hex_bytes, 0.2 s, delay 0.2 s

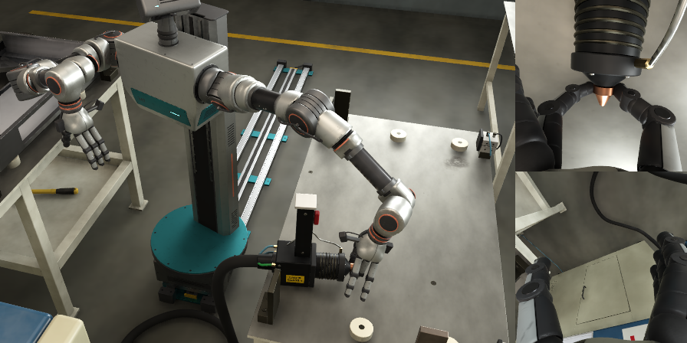R -503 929 1229, 0 100 0, 81 0 -58, 126, tips 0 -75 145, 23 74 147, 0 74 147, -23 74 147. L 263 1156 989, -32 95 8, 8 -6 99, 21, tips 0 23 144, 23 -96 135, 0 -15 146, -23 -94 136. Base. Camera 1210, 0 63 77, 100 0 0

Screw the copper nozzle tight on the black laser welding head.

80080080080080080000080080080080080080080080080080080080080381B7F6A477FF8C6F3880080080080082E81B80080080080080F80B800800800
